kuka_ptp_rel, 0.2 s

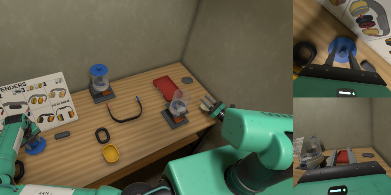R joints -10 19 13 108 -67 32 -86, 570 -332 142, 88 45 18, 45 -89 0, 33. L joints 72 70 -94 67 -88 69 -144, 564 656 34, -1 0 -100, 63 -78 0, 44. Torso joints 669. Base. Camera 10 311 995, 58 -26 -77, -29 -95 10

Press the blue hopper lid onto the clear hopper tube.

L: PTP_REL {A1 -0.48, A2 -0.33, A3 -0.06, A4 -0.44, A5 0.11, A6 -0.53, A7 -0.13}
